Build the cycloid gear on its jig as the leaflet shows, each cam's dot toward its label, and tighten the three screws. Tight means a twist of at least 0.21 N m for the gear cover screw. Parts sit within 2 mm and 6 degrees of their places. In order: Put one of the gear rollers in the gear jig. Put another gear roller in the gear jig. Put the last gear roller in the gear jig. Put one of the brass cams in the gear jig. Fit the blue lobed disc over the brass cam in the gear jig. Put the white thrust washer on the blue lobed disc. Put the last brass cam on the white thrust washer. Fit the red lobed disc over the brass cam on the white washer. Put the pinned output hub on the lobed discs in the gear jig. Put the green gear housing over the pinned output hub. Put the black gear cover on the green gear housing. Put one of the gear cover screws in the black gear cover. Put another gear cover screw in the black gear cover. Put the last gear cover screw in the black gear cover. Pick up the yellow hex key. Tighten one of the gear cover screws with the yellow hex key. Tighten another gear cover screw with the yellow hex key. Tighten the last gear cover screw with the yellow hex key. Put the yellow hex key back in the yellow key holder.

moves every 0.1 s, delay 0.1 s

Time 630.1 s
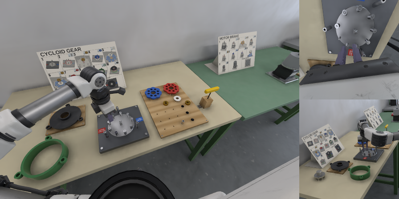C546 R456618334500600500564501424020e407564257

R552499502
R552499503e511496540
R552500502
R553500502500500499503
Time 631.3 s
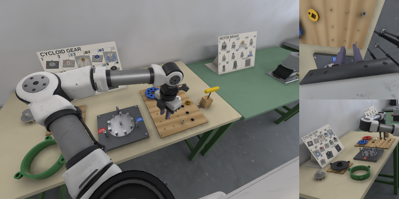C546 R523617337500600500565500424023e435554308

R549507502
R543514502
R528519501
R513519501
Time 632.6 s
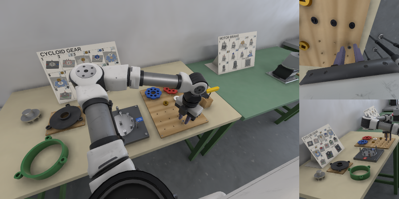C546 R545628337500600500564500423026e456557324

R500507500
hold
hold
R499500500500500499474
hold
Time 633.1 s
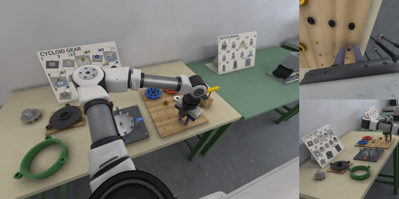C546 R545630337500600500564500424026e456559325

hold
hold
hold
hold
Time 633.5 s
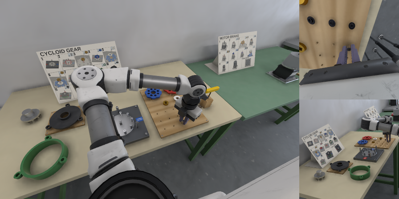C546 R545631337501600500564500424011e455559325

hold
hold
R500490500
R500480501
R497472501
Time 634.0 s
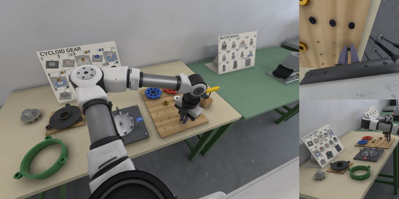C546 R545628337501600500564500424010e455559324

R492469501
R478471501
R463476502
R452486503
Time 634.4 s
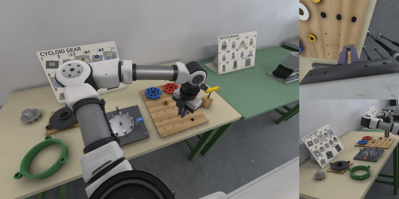C546 R538616338501600500564500423010e451553320

R448494504
R447499504
R448500503
R448501503
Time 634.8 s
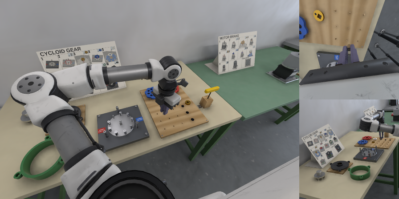C546 R516613339501600500564499423010e434553307

R447500504
R447500504
R447500504
R447500504
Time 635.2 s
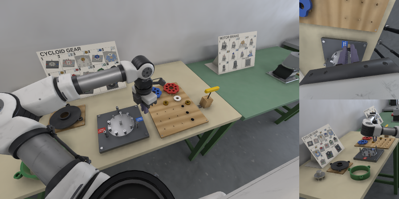C546 R494613341501600500564499423010e420556290

R448500504e482510466
R448500504e485510468
R448501503e488508470
R450506503e490509473
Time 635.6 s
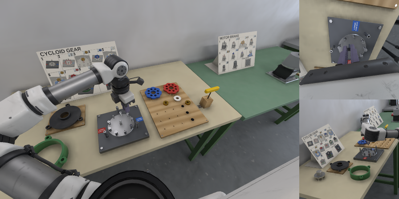C546 R471613342501600500564499424010e412560275

R455511503
R470517502
R486519502
R496513501
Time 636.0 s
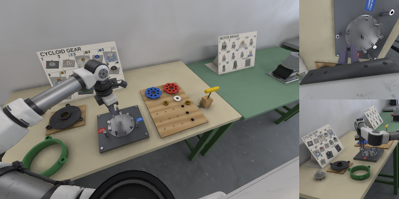C546 R455619343501600500564499424010e409565266

hold
hold
hold
R500502500
R500504500
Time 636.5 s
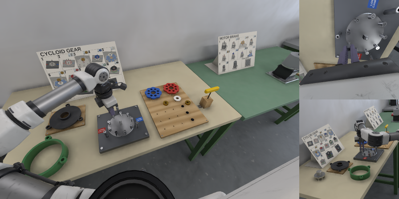C546 R454621343500600500564500424010e408567265

R500505500
R500506500
R500507500
R500508500
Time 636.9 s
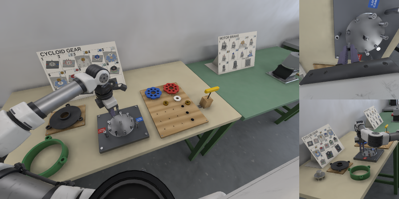C546 R454623344500600500564500424010e408568265

R500507500
R500507500
R500508500
R500507500500500500515
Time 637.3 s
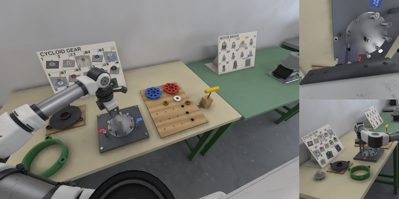C546 R454626343500600500564500424010e408569265

R500505500500500500510
hold
hold
hold
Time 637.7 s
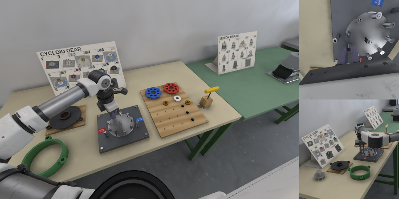C546 R454628343500600500564500424017e408570265

hold
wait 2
R500489500
R501479500500500500504
R506476502
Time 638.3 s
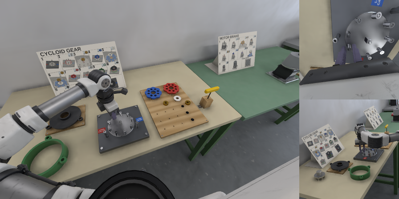C546 R455628343500600500564500424020e408569265

R514478506
R528485512
R540493516500500500508
R546498519
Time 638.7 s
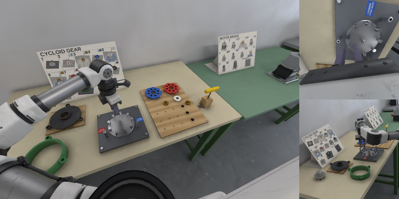C546 R461618346500600500564500424024e410564271

R547500520500500500504
R547500519
R547500519500500500504e524500542
R548500519
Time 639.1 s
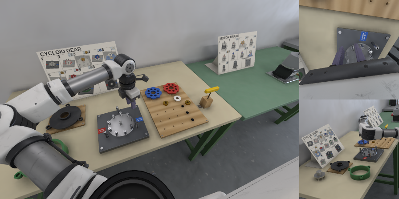C546 R481617354500600500564500424032e418562289

R548500519500500500503
R547500519
R547500519501500500504
R547501520
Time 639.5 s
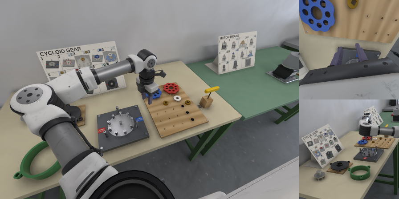C546 R501617362500600499564500424039e431561306

R546503519
R541513517
R533523513
R520526508
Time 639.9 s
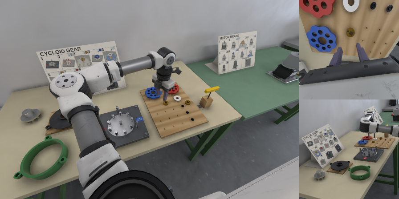C546 R520619370499600500564500424043e446561319

R508522504500500499506
R501513501
hold
R500500500501500500497
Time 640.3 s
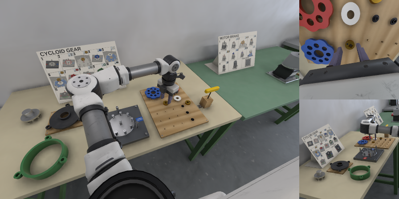C546 R526628372500600499565500424049e450566323

hold
hold
R500500500500500500507
hold
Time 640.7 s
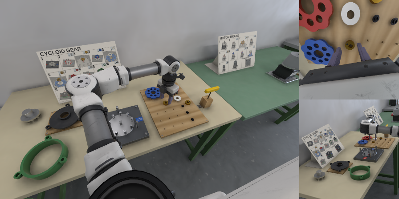C546 R526628372500600500565500424047e450566323

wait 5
R501505499
R502509498
R501511499
R500510500
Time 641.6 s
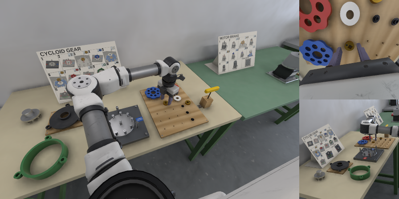C546 R526630372500600500565500424046e450567323

R500506500
hold
hold
R500500500500500500460
R500500500500500500460
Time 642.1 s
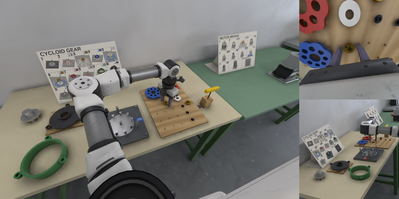C546 R526633372500600500565500424046e450568323

R500500500500500500460
R500500500500500500461
hold
hold
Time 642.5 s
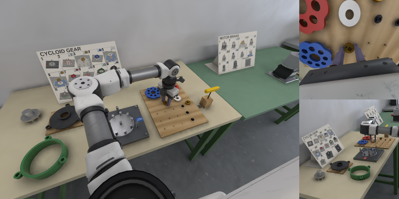C546 R526633372500600500565500424031e450568323

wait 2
R499490500
R498479499500501500500
R492468495500504500500
R484464489500508500500
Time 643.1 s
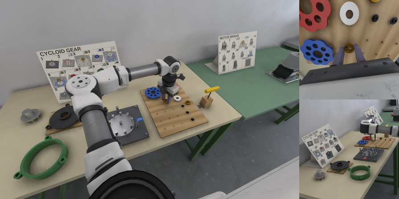C546 R526629372500600500564500423031e449566323

R472471482500514500500
R463482477499520500500e466498474
R458492474499522500500
R458498473499523500500
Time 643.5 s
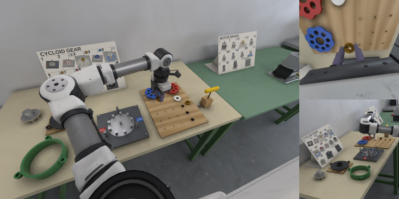C546 R513616364500600501544500410031e439561314

R457501473499523500500
R457500473499523500500
R457500472500523500500
R457500472500523500500
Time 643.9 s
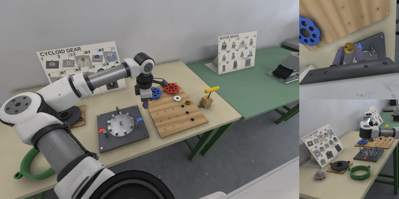C546 R495616352501600500512500401031e424564299

R457501473499523501500
R457501473499523501500
R459502474500522500500
R463504476500520500500
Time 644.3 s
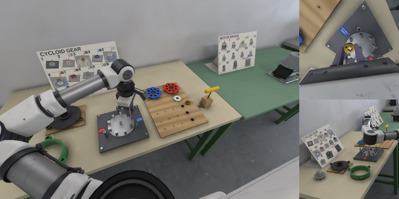C546 R476617340500600500478500403031e413567280

R474510484499514500500
R486514492499508500500
R496511497
hold
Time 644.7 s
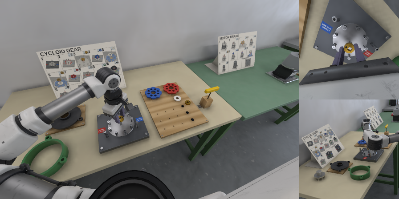C546 R467621334501600500460500408031e408572266

R500500500
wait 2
R500503500
R500506500
R500508500
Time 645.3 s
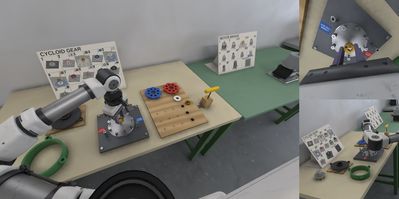C546 R467622334500600500461500408031e408573266

R500507500
R500506500
R500505500
R500503500
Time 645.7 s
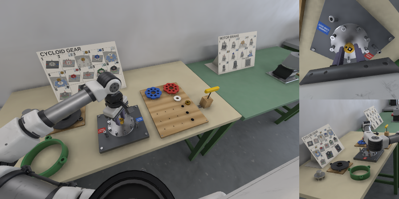C546 R467625334500600500461500408031e408575266

hold
hold
R500504500
R500509500
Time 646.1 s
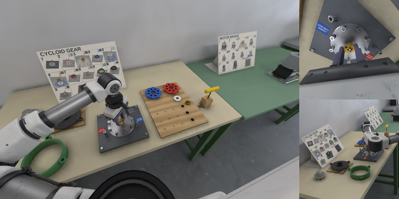C546 R466626334500600500461500408031e408575266

R500511500
R500509500501500501514
R500505500501500501509
R500502500500500500500
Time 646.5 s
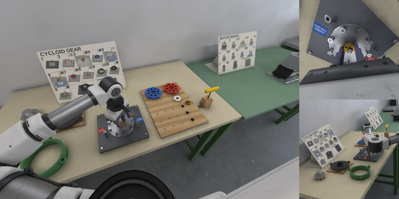C546 R467630334500600500461500408031e408577265

hold
hold
hold
R500489500
R500478500e501492502
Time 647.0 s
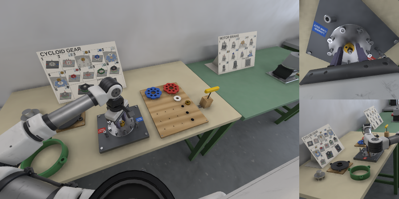C546 R467630334500600500461500408040e408577265

R501472502500500500504
R504474507500498500512
R513481520500492500500
R523490534500486500516
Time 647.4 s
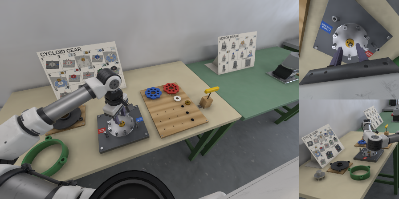C546 R467620336500600500462500408048e408573267

R528496542500483500500
R530499544500482500511
R530500545500482500500
R530500546500482500512
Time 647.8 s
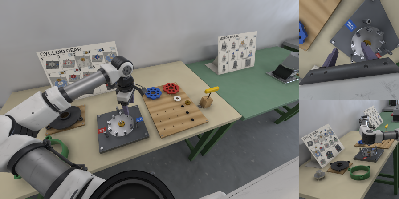C546 R478617352500600500484500401075e416568287

R530501545501482500500
R530501545501482500512
R529501545501482500500
R529501545501482500509
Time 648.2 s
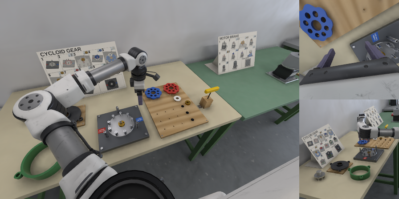C546 R491617371500600499510499401099e429566305

R527509542501483500500
R524517537501485500500
R515523524501490500500
R507522511
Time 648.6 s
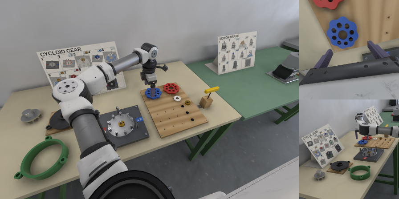C546 R503621388500600499534499406108e444567319

R501514503501499500500
R500505501
hold
hold
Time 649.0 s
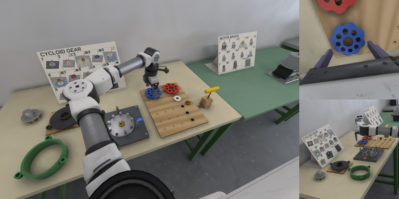C546 R504627391500600500538500408108e446570321

R500505500
R501509501
R501511501
R500510500
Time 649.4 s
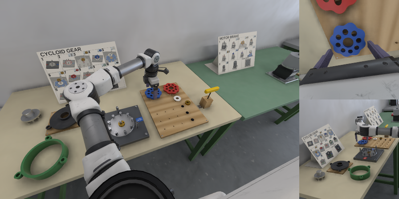C546 R505629391500600500538500408108e446571321

R500506500
hold
hold
R500500500500500500460
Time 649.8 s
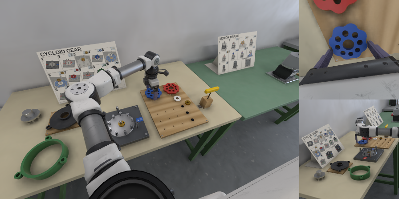C546 R505632391500600500538500407108e447572322

R500500500500500500460
R500500500500500500460
hold
R500500500500500500490
R500500500500500500490
R500500500500500500490
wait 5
R500489499
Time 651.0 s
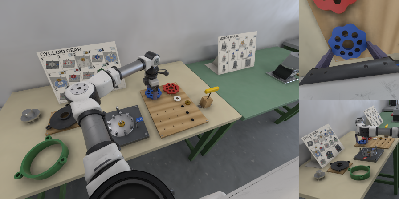C546 R505632391500600500538500407102e447572322

R499479497
R493470490e491487492
R486468481e482487485
R478475470e473490478
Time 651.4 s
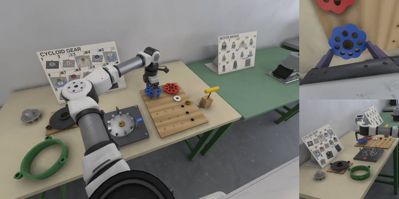C546 R504624390500600500538500407102e445568320

R473486463500501500500
R471495459
R471499458499501500500
R471500458
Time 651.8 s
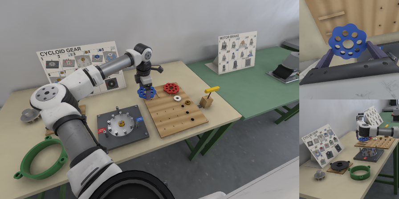C546 R493617375500600501537501407102e432565308

R470500458
R470500458499501500500
R471500458
R471500459
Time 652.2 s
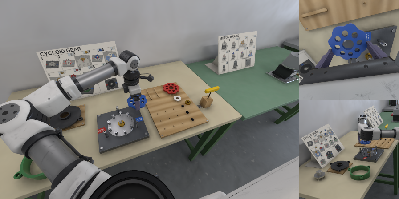C546 R481617357500600501536501407102e419565291

R471500459500501500500
R471502460
R474504464499501500500
R483509475
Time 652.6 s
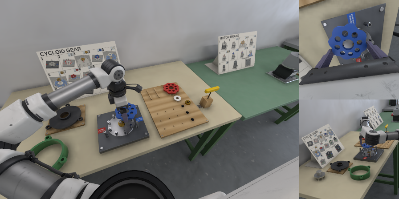C546 R468617340500600501535501406102e410566271

R492514487
R497511495
hold
hold
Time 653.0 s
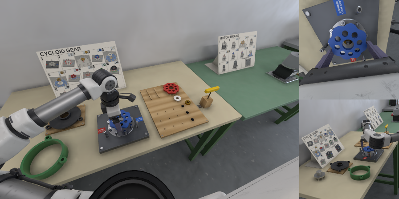C546 R463621333500600500534500406102e407569262

hold
R500504501
R500508502
R500508502
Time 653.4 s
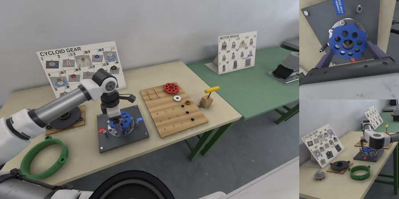C546 R463623333500600500534500406102e407569262

R500506501
hold
R500501500
hold
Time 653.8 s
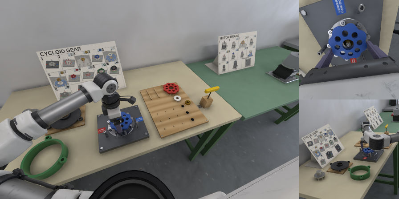C546 R463625333500600500534500406102e407571262

hold
R500503500
R500507500
R500508500
R500506500
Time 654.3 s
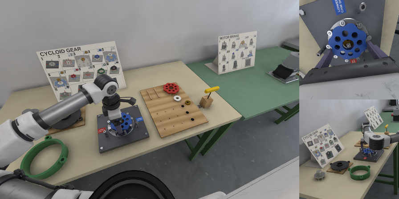C546 R463627333500600500534500406102e407571262

R500503499e499507499
Re499507499
R500502500
hold
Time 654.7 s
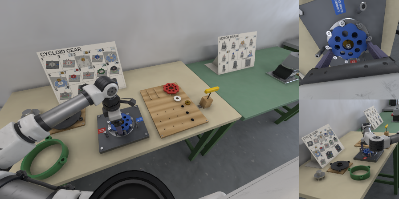C546 R463628333500600500534500406102e407574262

hold
hold
R500502499501499500500
hold
R501502499
